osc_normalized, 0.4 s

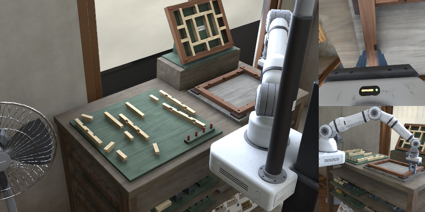R 516 -553 42, 1 -1 -100, 0 100 -1, 30. Camera -490 996 996, 65 -53 -54, -63 -78 1

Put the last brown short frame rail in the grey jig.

[0.003, -0.012, 0.063, 0.007, -0.010, -0.002, 1.00]
